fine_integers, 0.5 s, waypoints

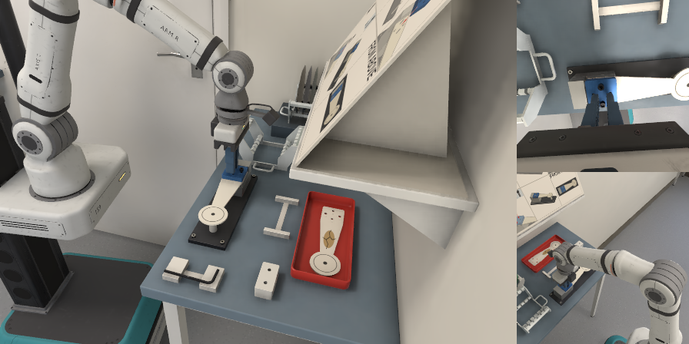R 541 -47 78, -1 0 -100, -14 -99 0, 12. Camera 663 -742 553, -7 82 -57, 99 12 4
54092,-4730,7819,-31302,2126,172,1162

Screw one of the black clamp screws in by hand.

52412,-4746,7859,-31351,2117,106,1155
